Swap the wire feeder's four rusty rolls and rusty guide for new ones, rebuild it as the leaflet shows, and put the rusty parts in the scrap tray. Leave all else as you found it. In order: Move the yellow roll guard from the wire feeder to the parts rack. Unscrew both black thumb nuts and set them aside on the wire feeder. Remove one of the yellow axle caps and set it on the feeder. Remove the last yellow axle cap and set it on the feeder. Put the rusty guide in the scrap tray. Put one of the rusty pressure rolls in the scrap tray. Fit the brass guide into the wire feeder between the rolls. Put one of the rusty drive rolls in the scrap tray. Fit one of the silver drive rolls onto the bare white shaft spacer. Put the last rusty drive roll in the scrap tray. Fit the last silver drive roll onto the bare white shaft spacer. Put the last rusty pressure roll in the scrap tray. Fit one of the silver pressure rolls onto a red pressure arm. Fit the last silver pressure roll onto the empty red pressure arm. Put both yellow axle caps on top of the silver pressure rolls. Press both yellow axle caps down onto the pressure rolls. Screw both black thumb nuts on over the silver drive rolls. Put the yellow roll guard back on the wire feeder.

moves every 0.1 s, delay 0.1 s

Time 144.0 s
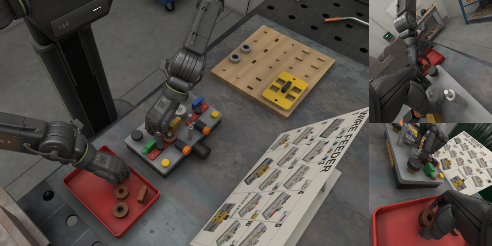C555 R455690341500600500599500488029t513511604i512568605m505537562r491534555l482533550e365614347 L484677370500600500571500570023t513485604i513437605m505462553r492464547l482465543e520616455

Lt499502500i500499500
Lt499502500i500498500
L500500502t499504500i500495500m500500501r500501501l500500501
Lt500503500m500501505
Lm500500505r500502505l500502504
R500496502 L500497502m500500505r500501504l501503504
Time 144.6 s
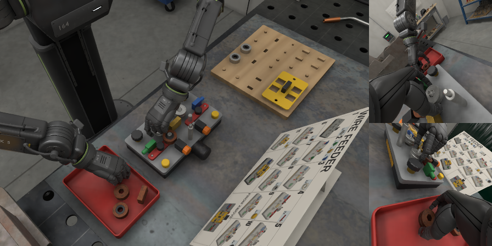C555 R455690341500600500599500488029t513511604i512568605m505537562r491534555l482533550e365614347 L484678370500600500571500570029t513490604i513432605m505463556r492465548l481465544e520616455

R500492502 L500492501i499500500m500500505l501501504
R500483502 L500485502r500500502l501500503
R500471502 L501477503
R500463502 L506474510500498500500i500499500r500500502
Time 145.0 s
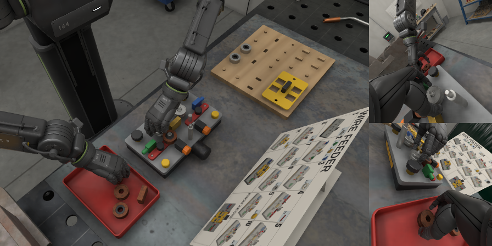C555 R455687341500600500599500488029t513511604i512568605m505537562r491534555l482533550e363612347 L484675370500600500572500570030t513490604i512432605m505463561r492466552l482467548e520615455

R501458502500499500500 L514477521500495500500m500500501l500500501e511485522
R508461507500498500500t500499500i501501500 L524484534500491500500r500500502l500500501e517486537
R519465514500495500500 L533492545500488501500e520488549
R533472523500492500500i500501500 L539498552500486501500e520492558
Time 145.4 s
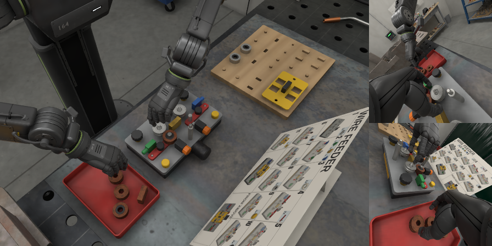C555 R456674342501600500599499489030t513510604i513568606m505537562r491534555l482533550e363608348 L489668377501600500567500574030t513490604i513431605m505463562r492466554l482467550e525610466

R545478530500489500500 L542501556501485501500e517493562
R552483535500487500500 L543503557501485500500e513496563
R555485537500487500500 L543503557501485500500e509499565
R554487537500487500500 L542503558501485500500e504500564
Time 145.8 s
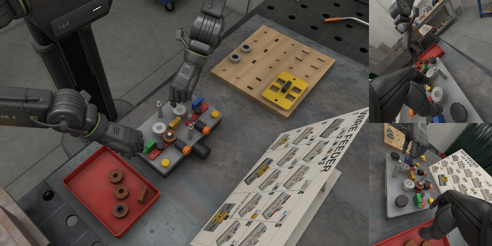C555 R471667350500600500600500501030t513510604i512569606m505537562r491534555l482533550e378604346 L503668394500600500554500584030t513490604i513431605m505463563r492466555l482467550e531608486

R550489534500488500500e554496506 L542503558501485500500e501504564
R542493529500490499500e546499507 L542503558501485500500e497506563
R533498523500492499500e537500507 L542503557501485500500e493508561
R523504516500494499500 L542504557501485500500e489509558
